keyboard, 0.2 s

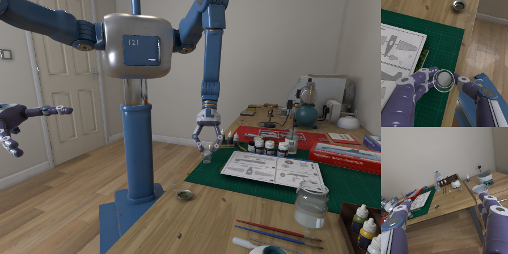R -343 135 494, 95 14 -28, -32 37 -87, 126, tips 0 -75 146, 12 74 147, -12 74 147. L 63 288 766, -7 88 -47, -99 2 17, 24, tips 0 21 145, 12 -19 147, -12 -20 146. Camera 1086, 0 26 97, 100 0 0

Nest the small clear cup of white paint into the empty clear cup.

L> x14 thumb 0 6 2 index 0 -5 1 middle 0 -6 2
